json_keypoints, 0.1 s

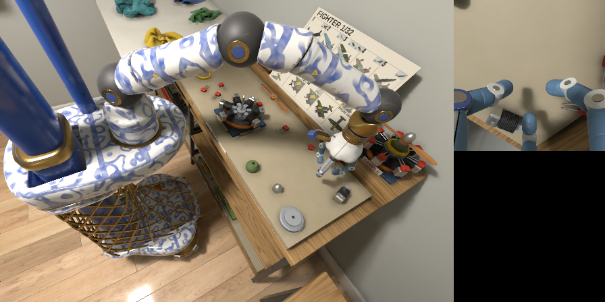R 531 -384 921, 0 0 -100, 97 24 0, 44, tips 0 -30 147, 26 15 147, -26 15 146. Base. Camera 46 -529 1451, 35 49 -80, 88 -47 10
{"arm": {"points": [530.8, -383.5, 1041.3, 499.7, -391.3, 921.4, 561.6, -375.8, 921.3], "thumb": [0.0, -29.7, 146.5], "index": [26.1, 15.1, 146.5], "middle": [-25.9, 14.9, 146.5]}, "base": [0.0, 0.0, 0.000]}

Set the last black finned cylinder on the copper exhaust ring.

{"arm": {"points": [530.9, -384.4, 1040.9, 500.0, -392.0, 920.9, 561.6, -376.6, 920.8], "index": [26.0, 15.1, 146.6], "middle": [-25.6, 14.5, 146.6]}, "base": [3.6, -42.1, 0.000]}
